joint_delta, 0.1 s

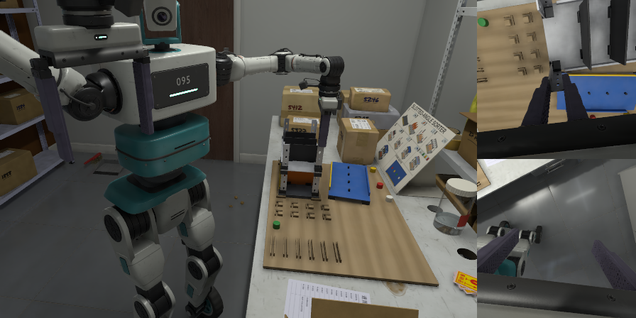R joints -11 130 35 97 -48 101 -152, 371 -347 488, 0 0 -100, 0 -100 0, 128. L joints 78 82 -72 112 91 -96 -118, 382 416 243, 0 0 -100, -54 84 0, 21. Torso joints 400. Base. Camera 833 -583 684, -58 69 -44, 77 64 1

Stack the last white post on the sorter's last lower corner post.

L491501496503495512502479
